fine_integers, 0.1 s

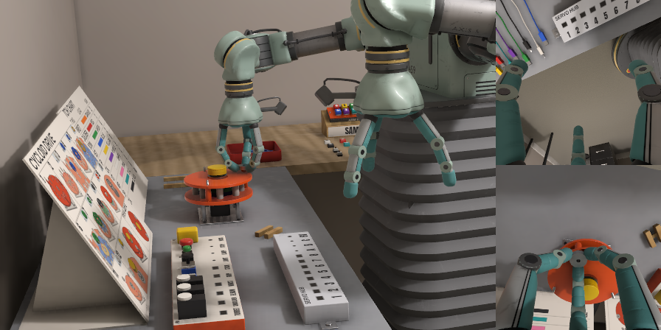R 473 -83 102, 0 0 -100, 46 89 0, 19, tips 0 -18 146, 15 9 146, -15 8 145. L 378 509 209, 0 0 -100, 0 -100 0, 142, tips 0 82 147, 71 -41 147, -71 -41 147. Base. Camera 780 1525 494, -19 -95 -23, -98 21 -6
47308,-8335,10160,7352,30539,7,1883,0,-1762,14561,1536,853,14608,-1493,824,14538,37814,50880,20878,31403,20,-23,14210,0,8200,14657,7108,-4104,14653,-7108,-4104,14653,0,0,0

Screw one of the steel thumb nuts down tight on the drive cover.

47319,-8272,10436,7072,30611,-4,391,0,-1362,14361,936,503,14308,-1093,624,14339,37839,50891,20862,31410,16,-43,14210,0,8202,14656,7110,-4105,14652,-7110,-4105,14652,19,16,4
